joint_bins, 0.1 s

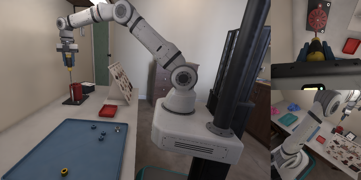R joints 6 44 59 0 77 59, 731 -76 1047, 0 0 -100, -91 -42 0, 33. Torso joints 484. Base. Camera 156 613 1164, 19 -93 -31, -97 -22 6

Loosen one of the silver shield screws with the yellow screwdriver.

128 128 128 128 128 128 56 128 128 128 128
